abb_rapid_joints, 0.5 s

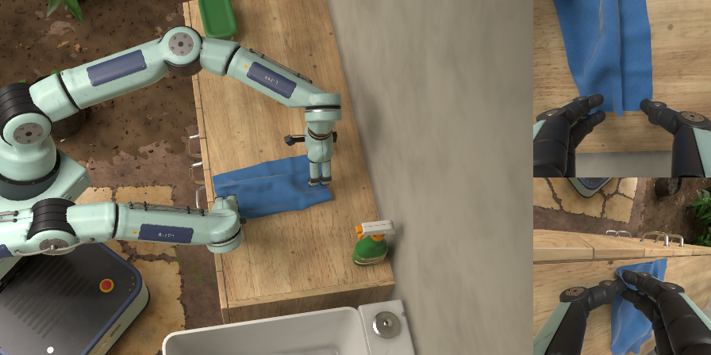R joints -48 93 -25 34 -113 -80 95, 521 403 848, -28 41 -87, -64 59 49, 0, tips 0 -6 173, 15 9 176, -15 8 176. L joints 60 64 66 57 -104 99 -84, 621 644 881, 1 -2 -100, -71 71 -2, 58, tips 0 41 177, 15 -39 178, -15 -40 178. Torso joints 532. Camera 1002 -119 2509, -25 36 -90, 81 59 1
T_ROB_R: MoveAbsJ [-47.8,92.8,-24.5,34.5,-113.4,-80.5,95.0], vmax, fine, tool0;
T_ROB_R: g_MoveTo 0.0;
T_ROB_R: Set_thumb [0.0,-6.0,173.0];
T_ROB_R: Set_index [15.2,8.8,176.2];
T_ROB_R: Set_middle [-15.2,8.4,176.0];
T_ROB_L: MoveAbsJ [60.1,63.6,65.9,57.1,-104.2,99.3,-83.7], vmax, fine, tool0;
T_ROB_L: g_MoveTo 58.0;
T_ROB_L: Set_thumb [0.0,41.0,176.7];
T_ROB_L: Set_index [15.2,-39.3,178.1];
T_ROB_L: Set_middle [-15.2,-39.7,177.7];
Set_torso [532.5];

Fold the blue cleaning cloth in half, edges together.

T_ROB_R: Set_thumb [0.0,14.0,161.7];
T_ROB_R: Set_index [15.2,-9.9,167.1];
T_ROB_R: Set_middle [-15.2,-8.9,167.9];
T_ROB_L: MoveAbsJ [60.2,66.7,64.8,55.7,-103.8,95.5,-83.1], vmax, fine, tool0;
T_ROB_L: g_MoveTo 62.8;
T_ROB_L: Set_thumb [0.0,43.3,176.7];
T_ROB_L: Set_index [15.2,-42.5,178.1];
T_ROB_L: Set_middle [-15.2,-42.1,177.8];
